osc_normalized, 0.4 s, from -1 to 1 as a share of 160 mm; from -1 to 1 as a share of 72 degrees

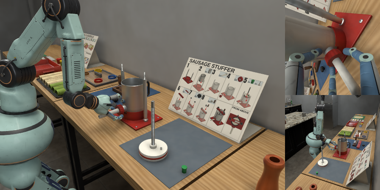R 337 -236 73, 86 9 -50, -51 20 -84, 63, tips 0 -38 146, 34 20 147, -34 20 147. Base. Camera -178 -1087 566, 56 73 -40, 78 -62 -3

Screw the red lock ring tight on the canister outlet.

[-0.029, -0.008, 0.004, 0.000, 0.000, 0.000, 0.46, 0.000, 0.076, -0.004, -0.071, -0.039, 0.000, 0.056, -0.035, 0.001, 0.000, 0.000, 0.000]
